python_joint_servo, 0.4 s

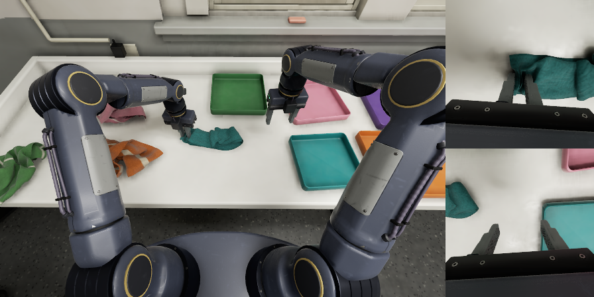R joints -5 36 1 84 -23 65 12, 528 -195 137, 0 0 -100, 9 -100 0, 70. L joints 1 53 8 79 -28 53 8, 561 149 14, -1 -8 -100, -23 -97 8, 16. Torso joints 530. Base. Head 0 56. Camera 44 0 682, 56 0 -83, 0 -100 0
right.servo_j([-0.092, 0.624, 0.023, 1.463, -0.402, 1.129, 0.207])
right.gripper.move(0.070)
left.servo_j([0.021, 0.931, 0.147, 1.375, -0.486, 0.930, 0.148])
left.gripper.move(0.016)
torso.move(0.530)
base.move(0.000, 0.000, 0.000)
head.move(0.001, 0.979)

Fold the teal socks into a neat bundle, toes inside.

right.servo_j([-0.092, 0.624, 0.024, 1.462, -0.401, 1.130, 0.207])
left.servo_j([0.013, 0.937, 0.146, 1.380, -0.486, 0.923, 0.158])
left.gripper.move(0.008)
head.move(0.000, 0.979)
